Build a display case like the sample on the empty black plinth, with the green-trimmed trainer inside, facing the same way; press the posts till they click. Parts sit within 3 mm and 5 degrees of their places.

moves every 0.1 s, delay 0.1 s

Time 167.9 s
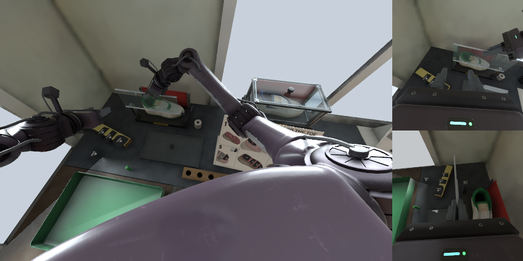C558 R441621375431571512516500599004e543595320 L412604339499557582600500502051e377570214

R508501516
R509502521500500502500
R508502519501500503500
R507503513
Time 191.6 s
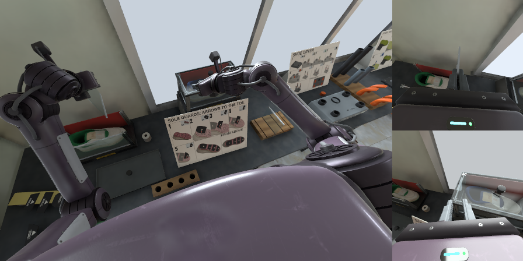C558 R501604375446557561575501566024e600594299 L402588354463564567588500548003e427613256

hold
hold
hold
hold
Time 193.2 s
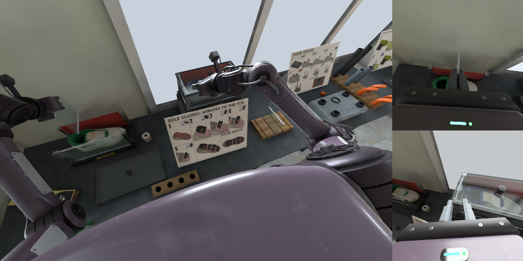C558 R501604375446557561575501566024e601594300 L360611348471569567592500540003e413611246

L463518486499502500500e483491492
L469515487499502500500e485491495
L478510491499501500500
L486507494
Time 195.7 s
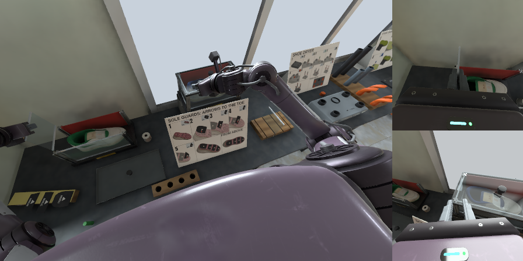C558 R501604376446557561575501566024e601594300 L329625334473565571593500535003e402607235

hold
L501499499
hold
L502501499
L502502499
L502503499
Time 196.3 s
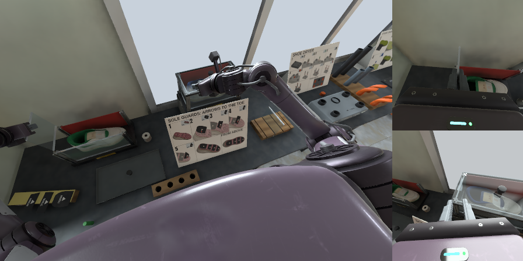C558 R501604375446557561575501566024e601594300 L329626334473565571593500536003e402607235

L501503499
L501503499
L501503498e497498497
L501502497e495498494
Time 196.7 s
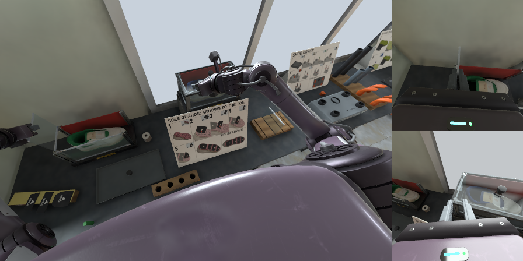C558 R501604375446557561575501566024e601594300 L329628334473565571594500535003e402607235

L501502497e496498495
L502502498e498499498
R501499499 L501503498
L501503498
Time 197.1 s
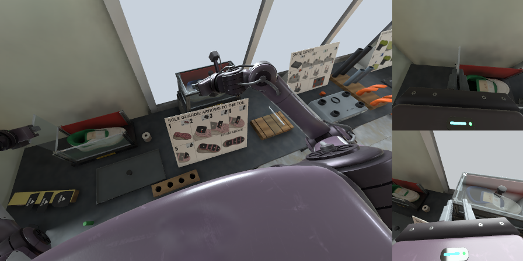C558 R501604376446557561575501566024e601594300 L329629333473564572593500536003e401607232

L501503499
L502504499
L502503498
L502501498
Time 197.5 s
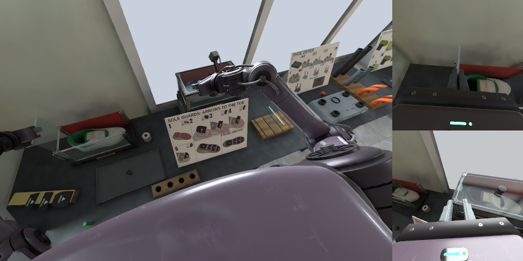C558 R501604375446557561575501566024e601594300 L329631333473564572593500536003e401607231

hold
hold
L500506501497500499500
L499512504494500498500
L499517504494500498500
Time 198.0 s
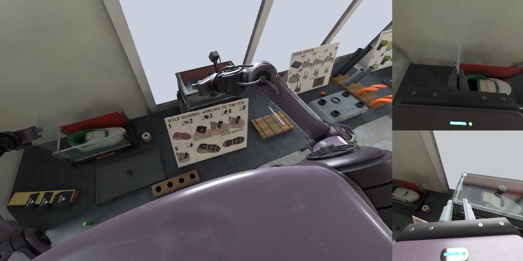C558 R501604375446557561575501566024e601594300 L329633334473565571593500536003e401607232

L500520503496500498500
L500524501498499499500e495495501
L501527499e494495496
L502529498500500500500e495496497
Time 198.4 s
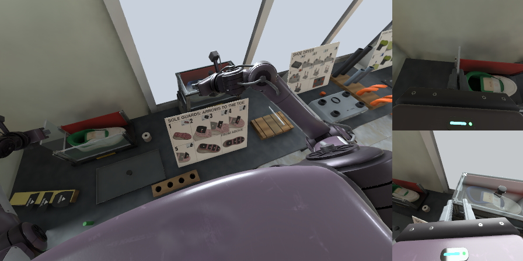C558 R501604375446557561575501566024e601594300 L328642336474571566593500536003e399604234

L501528498e498498501
L501524499e498498503
L502518500e497496502
L501512499
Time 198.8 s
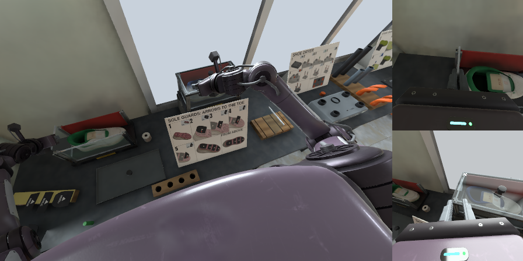C558 R501604376446557561575501566024e601594300 L329655336475571566593500536003e398604233

L501509498
L502506498
L502503499
hold
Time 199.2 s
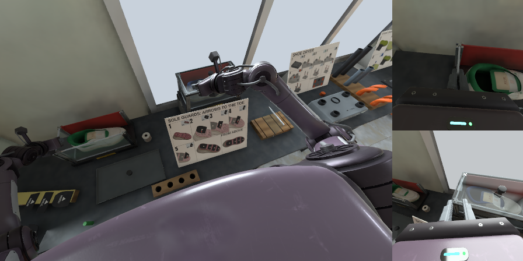C558 R501604375446557561575501566024e601594300 L328660336475571566593500536003e397603233

hold
hold
L501501499500500500521
hold
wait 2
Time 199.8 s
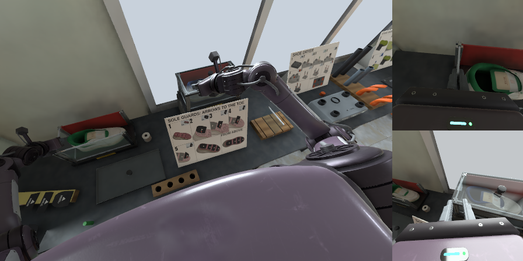C558 R501604376446557561575501566024e601594300 L328661336474571566593500536003e397603233

hold
hold
hold
hold
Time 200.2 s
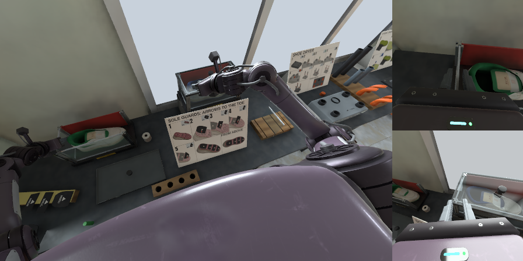C558 R501604375446557561575501566024e601594300 L329661336475571566593500536024e397603233

hold
hold
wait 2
L502498499
L503497499
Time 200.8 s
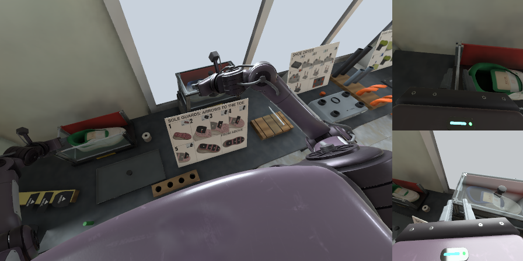C558 R501604376446557561575501566024e601594300 L328661336474571566593500536024e397603233

hold
hold
hold
R514501502499501500500 L501488499
R529503504499503499500 L501476499
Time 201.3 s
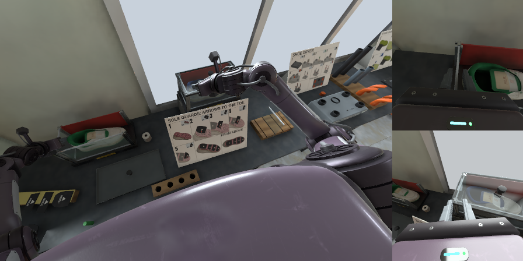C558 R501604376446557561575501566024e601594300 L329661336474571566593500536024e397604233

R544505506499504498500 L503468497501499500500
R553507507498504498500e527481479 L506466493501498500500
R557507508498505499500e525482475 L511463485502496501500
R557507507498505499505e520486474 L515462479503493502500e509512473
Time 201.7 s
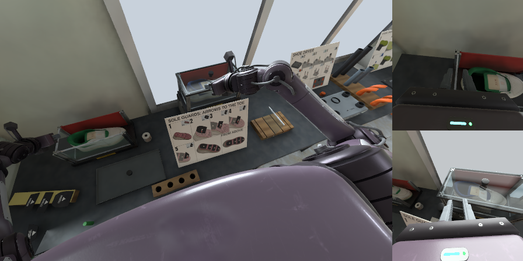C558 R518607379450560563579500562024e612586292 L330649334473570566593500537024e396603228

R556507505498505498500e513495473 L517462475504492502500e512512472
R556508504498505498509e507504474 L517461474504491501500e512510474
R556507503499505499500 L517460473504491502500e511508477
R556507501499505499510 L517461474504492502500e512507480
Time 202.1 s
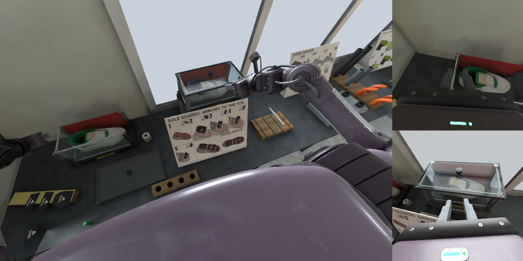C558 R542610382456563564583501556033e618584280 L336632325464566566588500548024e401608216

R557507500499505499500 L517461473504492502500e512506484
R557507499499505499500 L517461473503491502500e511506489
R556507497499505499500 L515465475503492502500e509505494
R554508496499505499500 L512470479503493502500
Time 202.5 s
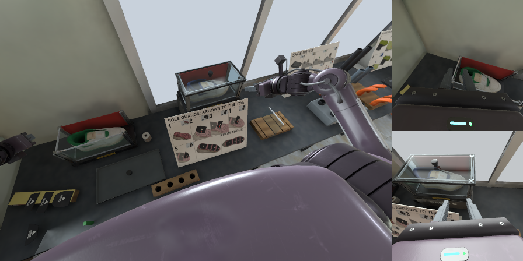C558 R567613383461564566587501550043e618588269 L344615313453561564581500559024e406611208

R551515495500505499500 L509479484502495501500
R548523494500505500505 L505486490501497500500
R543531493500504500500 L502492494
R539536493500503500500 L501495496500499500500
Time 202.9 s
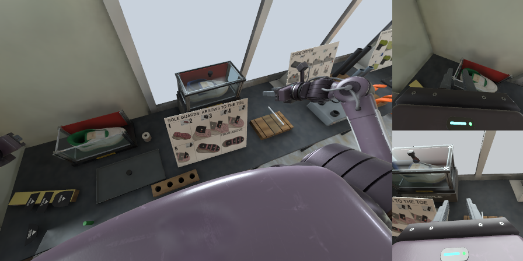C558 R590620381466565568590501544043e617591261 L348605306447558562576500565024e408612207

R537540492500503500500
R537539491501504499497
R535537491501504499500 L500500499
R530532492501503500507
